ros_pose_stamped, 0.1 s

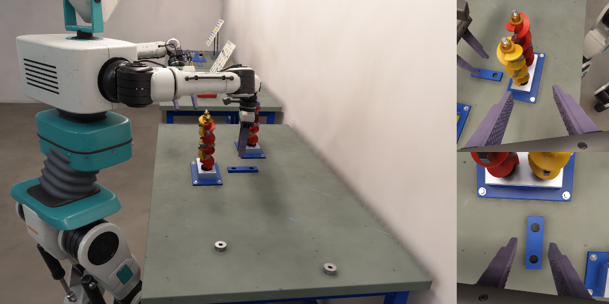R 588 -182 89, -6 6 -100, 76 65 -1, 52. L 509 40 234, -25 -53 -81, -91 42 0, 67. Base. Camera -541 -990 629, 74 57 -37, 62 -78 5
right_pose: {position: {x: 0.5882, y: -0.1819, z: 0.0887}, orientation: {x: -0.416, y: -0.909, z: -0.014, w: 0.039}}
right_gripper: {position: 0.0520}
left_pose: {position: {x: 0.5089, y: 0.0405, z: 0.2338}, orientation: {x: 0.513, y: -0.801, z: 0.166, w: 0.261}}
left_gripper: {position: 0.0666}
base: {forward: 0.0000, left: 0.0000, turn_left: 0.000}

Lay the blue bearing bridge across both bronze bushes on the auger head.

right_pose: {position: {x: 0.5983, y: -0.1864, z: 0.0568}, orientation: {x: -0.380, y: -0.925, z: -0.004, w: 0.009}}
left_pose: {position: {x: 0.5088, y: 0.0403, z: 0.2340}, orientation: {x: 0.513, y: -0.801, z: 0.166, w: 0.261}}
base: {forward: -0.0001, left: -0.0001, turn_left: 0.000}
